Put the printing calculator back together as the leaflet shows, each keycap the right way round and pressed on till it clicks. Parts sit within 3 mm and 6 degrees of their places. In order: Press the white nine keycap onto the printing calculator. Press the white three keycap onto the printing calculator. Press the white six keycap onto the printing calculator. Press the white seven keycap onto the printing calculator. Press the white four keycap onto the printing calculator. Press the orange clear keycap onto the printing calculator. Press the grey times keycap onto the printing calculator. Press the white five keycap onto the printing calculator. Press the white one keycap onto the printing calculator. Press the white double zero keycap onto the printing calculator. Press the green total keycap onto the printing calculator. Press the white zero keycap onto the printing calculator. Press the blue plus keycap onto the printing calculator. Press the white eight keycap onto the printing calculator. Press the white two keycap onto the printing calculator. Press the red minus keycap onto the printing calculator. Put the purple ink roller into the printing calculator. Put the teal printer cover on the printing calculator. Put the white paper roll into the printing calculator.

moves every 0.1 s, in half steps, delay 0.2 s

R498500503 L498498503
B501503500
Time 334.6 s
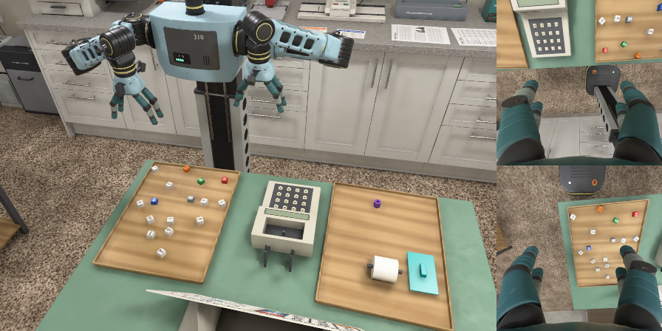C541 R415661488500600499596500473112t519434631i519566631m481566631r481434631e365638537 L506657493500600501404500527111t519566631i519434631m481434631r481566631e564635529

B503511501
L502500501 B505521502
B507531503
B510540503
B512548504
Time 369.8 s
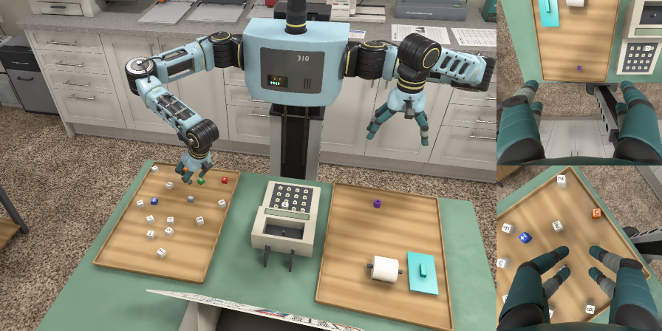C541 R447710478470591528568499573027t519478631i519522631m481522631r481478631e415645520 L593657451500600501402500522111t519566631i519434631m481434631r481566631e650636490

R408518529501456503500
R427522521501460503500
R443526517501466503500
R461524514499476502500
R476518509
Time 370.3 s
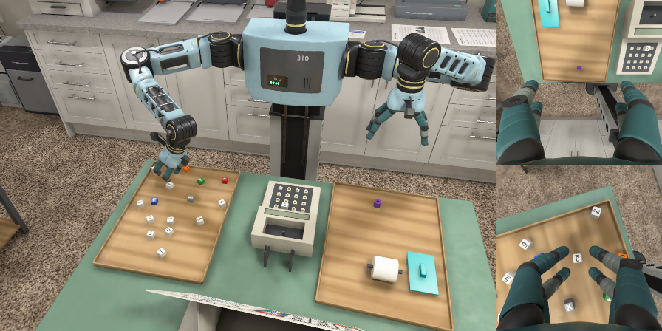C541 R429714483463591519544499590027t519478631i519522631m481522631r481478631e409645535 L593657452500600501402500522111t519566631i519434631m481434631r481566631e650636490

R487510506500494500500
hold
hold
hold
hold
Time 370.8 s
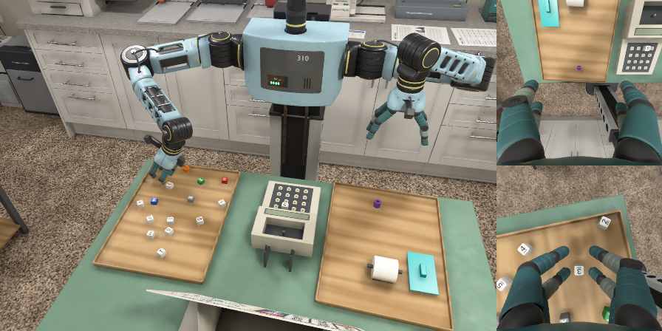C541 R426716484462591517539499592027t519478631i519522631m481522631r481478631e409645538 L593657451500600501402500522111t519566631i519434631m481434631r481566631e650636490

hold
hold
R503498502
hold
hold
R502500501
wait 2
R502504501
R502510501
R502520501
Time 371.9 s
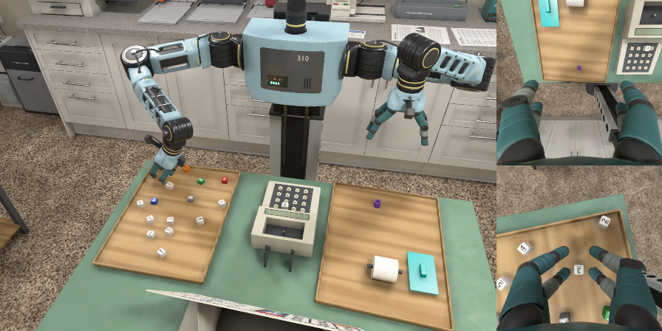C541 R426716484462591517539499592027t519478631i519522631m481522631r481478631e409645538 L593657451500600501402500522111t519566631i519434631m481434631r481566631e650636490

R503526499
R503530499e504502486
R502530501
R501526503
R501520503
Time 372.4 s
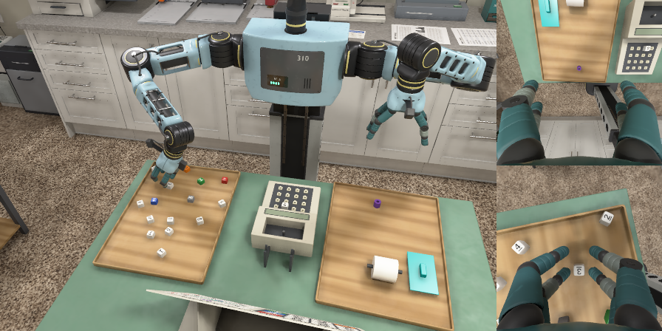C541 R427721483462591517539499592027t519478631i519522631m481522631r481478631e409646536 L593657451500600501402500522111t519566631i519434631m481434631r481566631e650635490

R501512503
hold
Rt500504500i500495500m500495500r500504500
R501504503500502500500
Rt500504500i500495500
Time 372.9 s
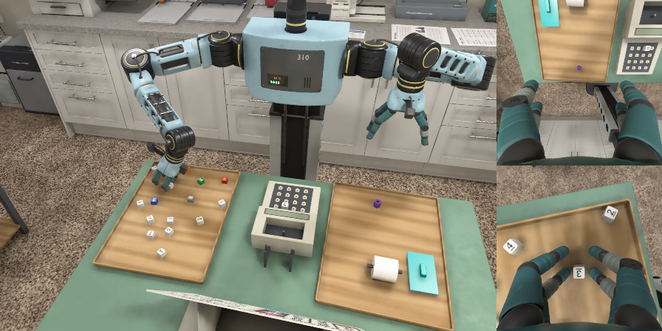C541 R427724483462591517539499592027t519478631i519522631m481522631r481478631e410647535 L593657452500600501402500522111t519566631i519434631m481434631r481566631e650635490

Rt500504500i500495500m500495500r500505500
Rt500504500i500495500m500495500
Rt500504500i500495500m500495500r500505500
R498504499t500504500i500495500m500494500r500505500
Rt500504500i500495500r500505500
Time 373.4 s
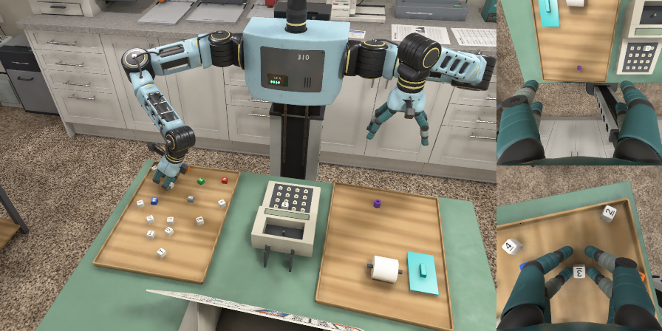C541 R427724484462591517539499592013t519485631i519514631m481520631r481483631e410647535 L593657452500600501402500522111t519566631i519434631m481434631r481566631e650635490

Rt500504500i500495500m500498499r500499500
Rt500504500i500495500m500498499r500499500
Rt500504500i500495500
Rt500504500m500498499
Rt500501500i500498499m500497499r500502500
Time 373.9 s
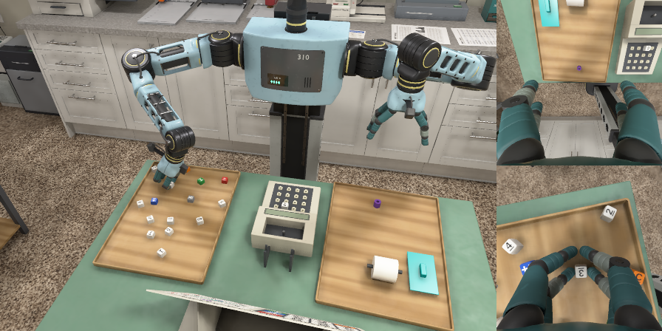C541 R427724483462591517539499592000t519491631i519507631m481520632r481486631e410647535 L593657452500600501402500522111t519566631i519434631m481434631r481566631e650635490

Rt500504498i500492496m500490497r500508497
Rt500508495i500486492m500483494r500514494
Rt500511494i500482490m500479492r500519492
Rr500518492
hold
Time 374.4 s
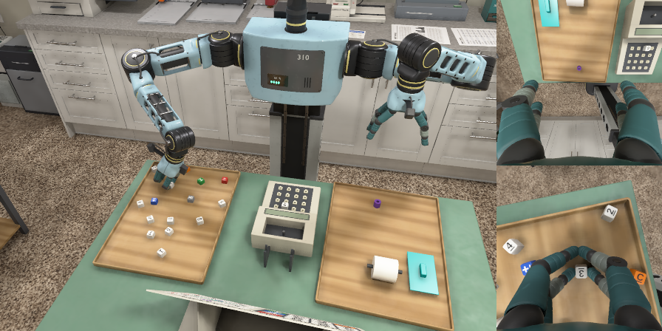C541 R427724483462591517539499592000t519494630i519504630m481518630r481488630e410647535 L593657451500600501402500522111t519566631i519434631m481434631r481566631e650635490

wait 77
R498498503
R498490503
R498476503
R501460503500504500500
R505442503500514500500
R513432501500526500500
R539434498500536500500
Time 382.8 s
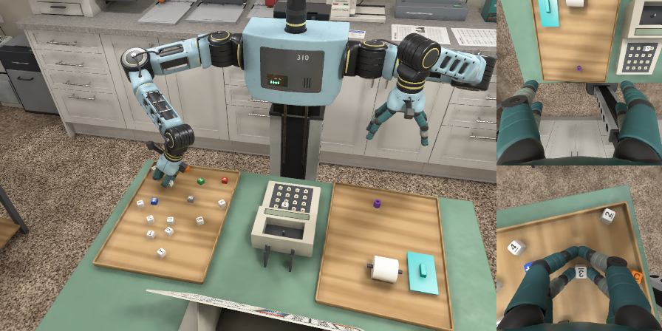C541 R427720483462591517541499591000t519494630i519504630m481518630r481488630e409646536 L593657451500600501402500522111t519566631i519434631m481434631r481566631e650635490

R568446492500542500500
R596464488500544500500
R611480485502546501500e533498415
R623490485502548501500e541502408
R627492483500548500500e547504409
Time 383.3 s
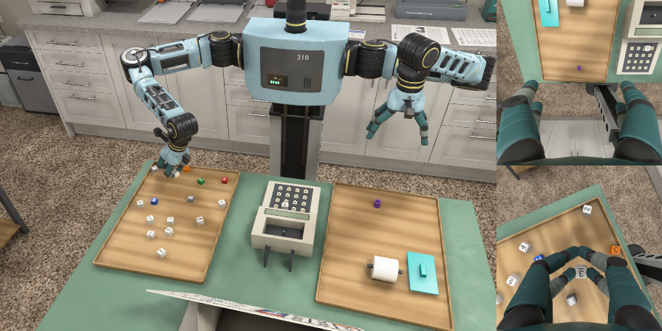C541 R438709482468591526563500578000t519494630i519504630m481518630r481488630e412644527 L593657451500600501402500522111t519566631i519434631m481434631r481566631e650635490

R627494483501548498500e551510414
R627496483501548498500e556512419
R628498481501548498500e561514422
R629496479498546499500
R631498480499546497500
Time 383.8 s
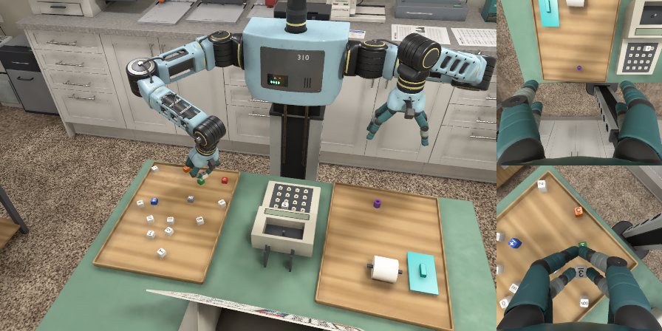C541 R463707478477591536585500553000t519494630i519504630m481518630r481488630e423646509 L593657451500600501402500522111t519566631i519434631m481434631r481566631e650635490

R631498480499548497500
R630498482499548497500
R629498484498548499500e570512449
R627498483498548499500e573510453
R627498483498548499500e575508456
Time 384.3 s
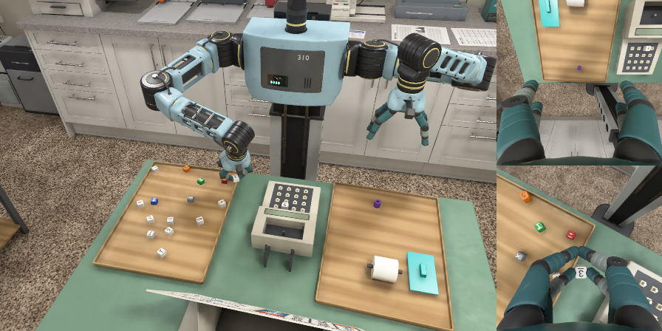C541 R490707473490591541597500523000t519494630i519504630m481517630r481488630e436649497 L593657451500600501402500522111t519566631i519434631m481434631r481566631e650635490

R624498483499548497500e574510463
R620500483499546497500
R605510484499542497500
R589520488499534497500
R564532494497524498500
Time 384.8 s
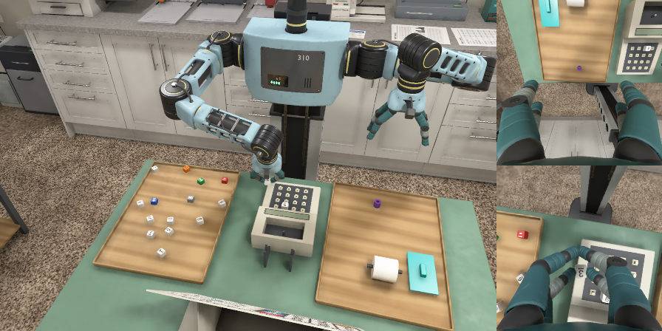C541 R515707469503591542600501491000t519494630i519504630m481517630r481488630e451651489 L594657451500600501402500522111t519566631i519434631m481434631r481566631e650635490

R540536499
R521534501
R509524501
R504514500
hold
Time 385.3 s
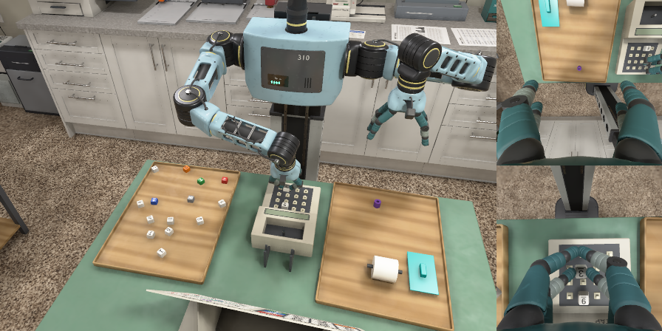C541 R526713468509591541597500478000t519494630i519504630m481517630r481488630e457654487 L593657451500600501402500522111t519566631i519434631m481434631r481566631e650635490

R501502503
hold
hold
hold
hold
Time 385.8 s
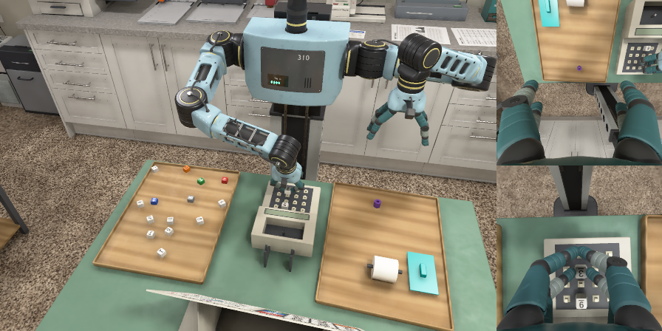C541 R527714468509591540597500478000t519494630i519504630m481517630r481488630e458655487 L593657451500600501402500522111t519566631i519434631m481434631r481566631e650635490

hold
R496500502
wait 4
R499500502
R499502502
R497504501
R498506499
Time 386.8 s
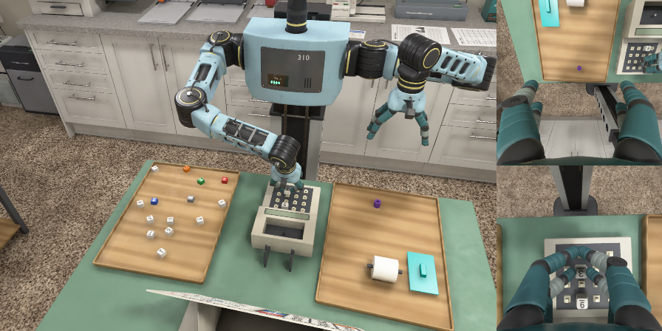C541 R526714468509591540597500478000t519494630i519504630m481517630r481488630e458655487 L593657451500600501402500522111t519566631i519434631m481434631r481566631e650635490

R497508501
R499508502
R499506502
R499504502
R498504503
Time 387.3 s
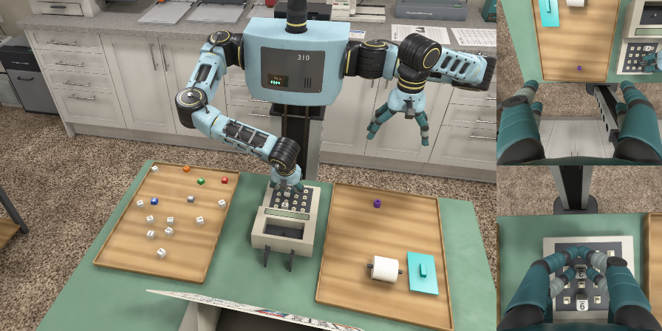C541 R526716467509591540597500478000t519494630i519504630m481517630r481488630e458656488 L593657451500600501402500522111t519566631i519434631m481434631r481566631e650635490

R498502503
hold
hold
hold
hold
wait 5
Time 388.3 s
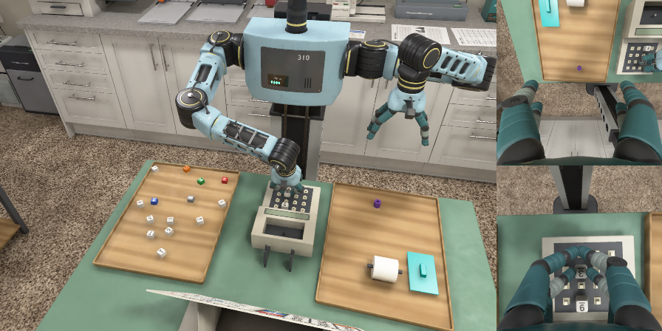C541 R526716467509591540597500478000t519494630i519504630m481517630r481488630e458656488 L593657451500600501402500522111t519566631i519434631m481434631r481566631e650635490

hold
hold
hold
hold
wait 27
R498502503
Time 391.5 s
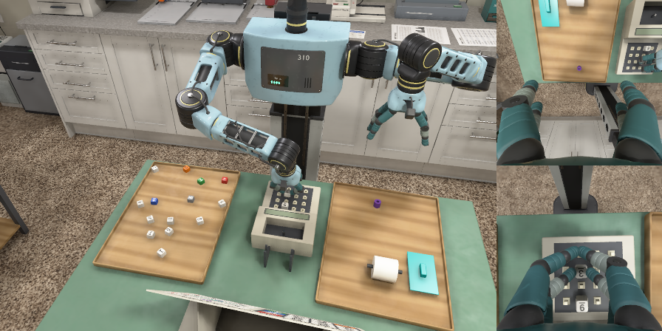C541 R526717467509591540597500478000t519494630i519504630m481517630r481488630e458656488 L594657451500600501402500522111t519566631i519434631m481434631r481566631e650635490

R499504502
R499506502
R499506502
R498506503
R498506503
hold
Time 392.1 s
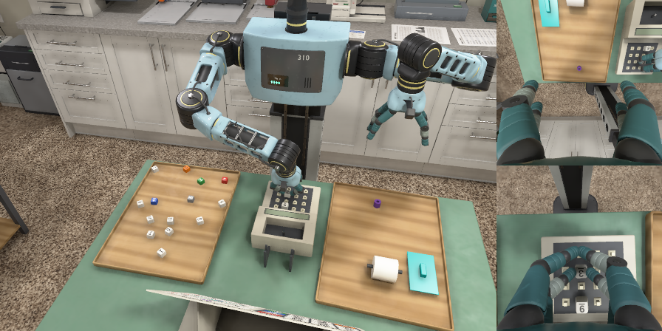C541 R526717467509591540597500478000t519494630i519504630m481517630r481488630e458657488 L593657451500600501402500522111t519566631i519434631m481434631r481566631e650635490

R496504502
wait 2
R496500502t500509496i500485492m500484494r500515493
Rt500506497i500489494m500488496r500511495
R498496503t500504498i500491496m500490497r500509497
R498492503t500503499i500493497m500492498r500507498
R498490503t500503499i500495497m500493498r500505498
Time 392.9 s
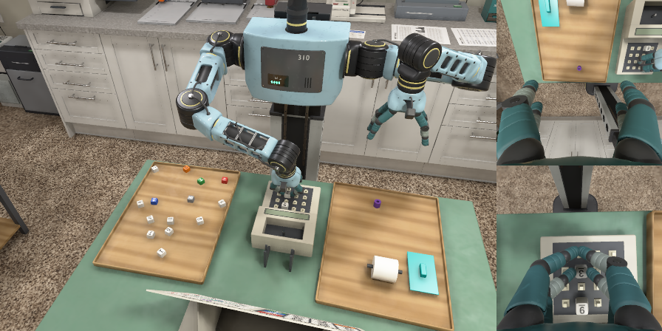C541 R526718467510591540597500478000t519493630i519504630m481518631r481488630e458657488 L594657451500600501402500522111t519566631i519434631m481434631r481566631e650635490

R498490503t500502499i500496498m500494498r500504498
R498490503t500502499m500495498
R498488503i500497499m500495499r500503499
Rt500502500m500496499
R498492503r500502500
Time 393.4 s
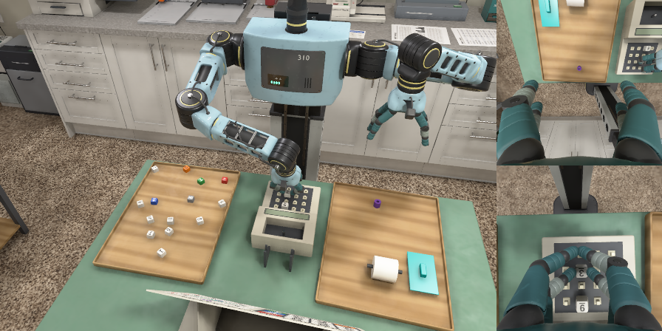C541 R526716467509591540597500478000t519492630i519505630m481519631r481488630e458656488 L594657451500600501402500522111t519566631i519434631m481434631r481566631e650635490

Rt500501500i500497499r500501500
Rt500502499r500501500
R499498502
Re504494498
hold
hold
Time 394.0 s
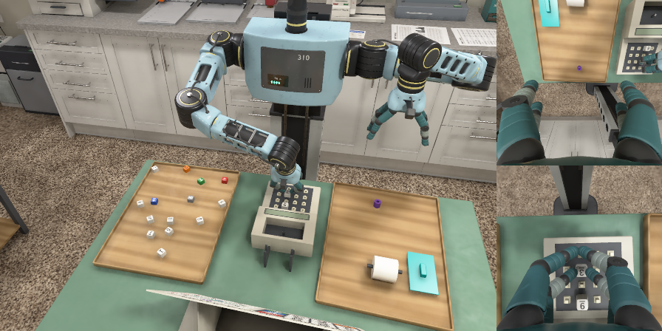C541 R526715467509591540597500478000t519492631i519506631m481517631r481490630e458656488 L593657451500600501402500522111t519566631i519434631m481434631r481566631e650635490

hold
hold
R499488502500502500500t500501500i500498499m500499500r500499500
R495476501500506500500t500495500i500505500m500501500r500495501
R468466499500520500500t500490500i500512500m500503500r500491501
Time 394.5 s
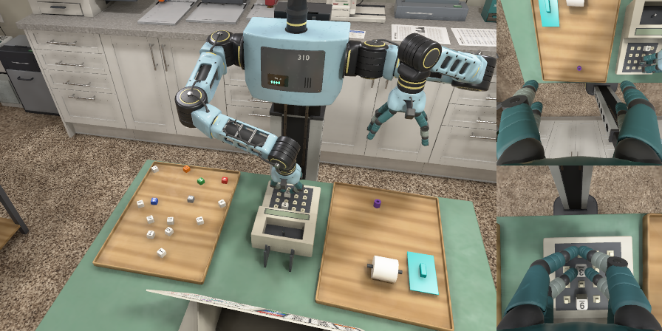C541 R526715467510591540597500477000t519492631i519506631m481516630r481490630e458655487 L593657451500600501402500522111t519566631i519434631m481434631r481566631e650635490

R438464498500532500500t500489500i500514500m500504501r500491501
R404474496501542498500
R382488495501546498500e392490552
R371498493503548499500i500502500e392490564
R367504493502550501500m500501500
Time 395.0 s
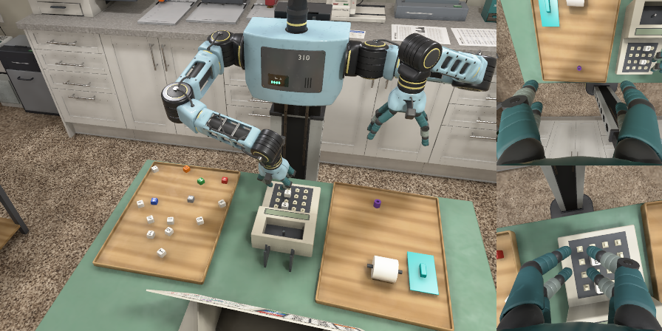C541 R514709466518591537590499457023t519481631i519519631m481519631r481480631e443653493 L593657451500600501402500522111t519566631i519434631m481434631r481566631e650635490

R367508493502548501500
R369512494500548500500
R379524493500548500500
R396536491502546501500
R424538491501538503500
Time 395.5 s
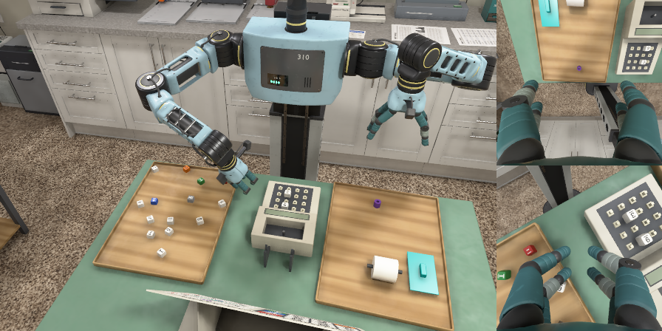C541 R487711464531591529570499429024t519480631i519520631m481520631r481480631e424652509 L593657451500600501402500522111t519566631i519434631m481434631r481566631e650635491

R452534495501528503500
R476522497499516502500
hold
hold
hold
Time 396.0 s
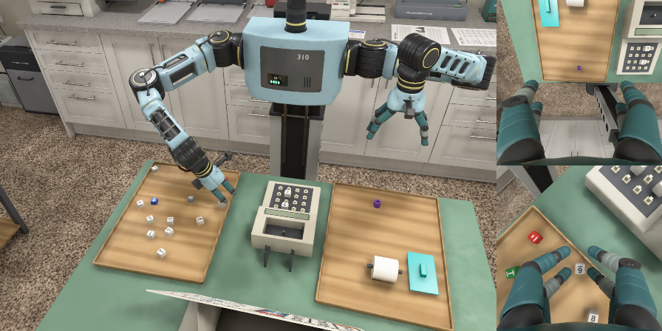C541 R477718463535591523555500417024t519480631i519520631m481520631r481480631e420654515 L593657451500600501402500522111t519566631i519434631m481434631r481566631e650635491

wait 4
R502498501
hold
hold
hold
R501502503
R502506501500502500500
R503512502
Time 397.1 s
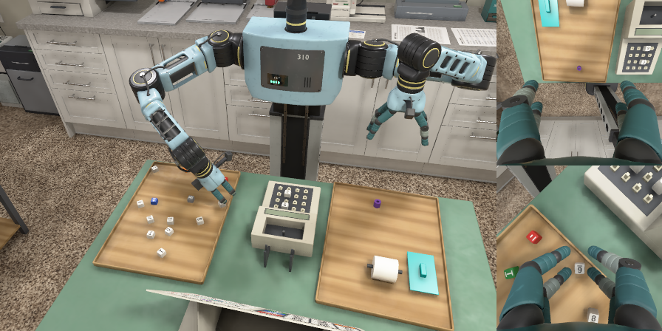C541 R477718462535591523555500417024t519480631i519520631m481520631r481480631e420654515 L593657451500600501402500522111t519566631i519434631m481434631r481566631e650635491

R504516500
R502518501
R502520501
R501518503
R501514503e503500495
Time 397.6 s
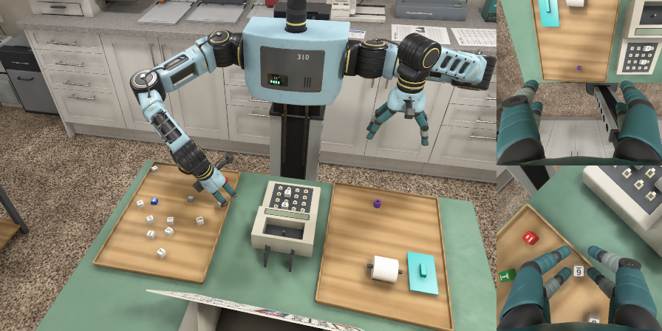C541 R478720462535591522554500416024t519480631i519520631m481520631r481480631e420655514 L593657451500600501402500522111t519566631i519434631m481434631r481566631e650635491

R501508503
hold
hold
Rm500503501
Rm500504502
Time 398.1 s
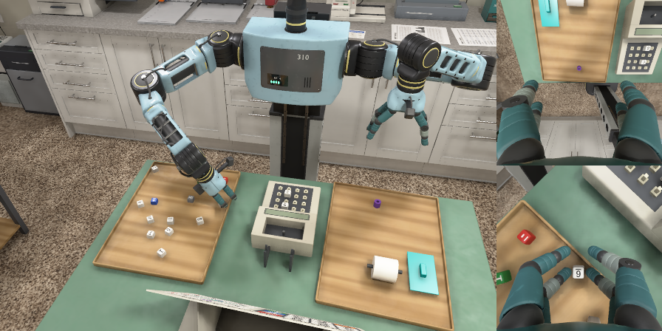C541 R478722462535591522554499416024t519480631i519520631m481518630r481480631e420655514 L593657451500600501402500522111t519566631i519434631m481434631r481566631e650635490

Rt500504500i500495500m500498501r500505500
hold
Rt500504500m500497501r500505500
Rt500504500i500495500m500497501r500505500
Rt500504500i500495500m500502501r500501500
Rt500504500r500500499
Rt500504500i500495500r500500499
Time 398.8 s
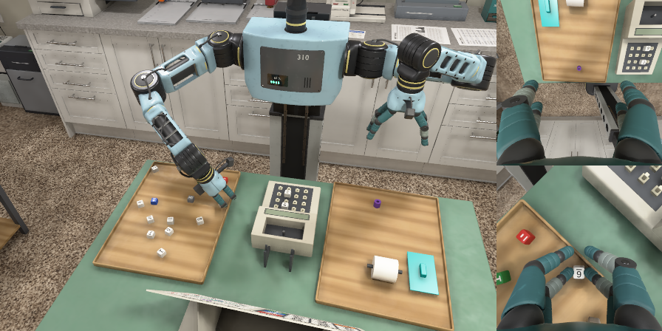C541 R478723462535591522554500416010t519487631i519513631m481515631r481484632e421655514 L593657451500600501402500522111t519566631i519434631m481434631r481566631e650635490

Rt500504500i500495500
Rt500504500i500495500
Rt500505500i500495500
Rt500503500i500498500m500501500
Rt500502499i500496498m500495499r500506499
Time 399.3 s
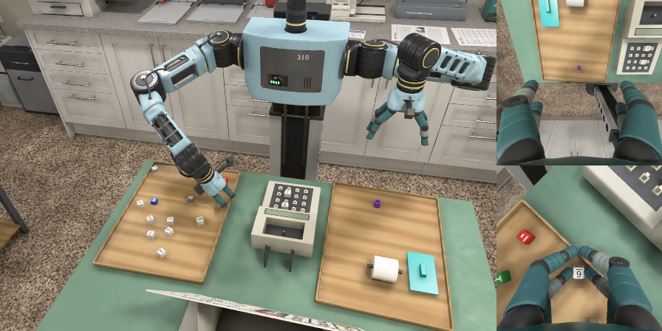C541 R478723462535591522554500416000t519493631i519507632m481515631r481483631e421655514 L593657451500600501402500522111t519566631i519434631m481434631r481566631e650635490

Rt500504497i500491495m500491497r500510496
Rm500491497
hold
Rr500509497
hold
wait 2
